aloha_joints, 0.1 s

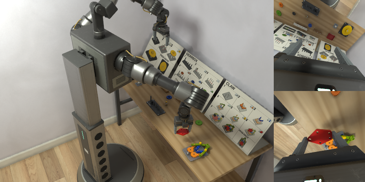R joints 72 77 -120 117 -47 -23 -116, 281 -480 101, 0 0 -100, 84 -54 0, 81. L joints 132 -10 -133 83 -43 46 -173, 538 -13 460, 0 0 -100, 0 100 0, 110. Torso joints 863. Base. Camera -715 -1220 1449, 50 59 -64, 75 -66 -2
[2.300, -0.181, -2.316, 1.446, -0.743, 0.811, -3.012, 1.00, 1.255, 1.346, -2.097, 2.034, -0.814, -0.401, -2.025, 0.74, 0.863, 0.000, 0.000, 0.000]

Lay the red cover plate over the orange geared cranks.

[2.299, -0.182, -2.318, 1.444, -0.743, 0.812, -3.013, 1.00, 1.230, 1.447, -2.095, 1.895, -0.745, -0.282, -2.376, 0.65, 0.863, 0.000, 0.000, 0.000]
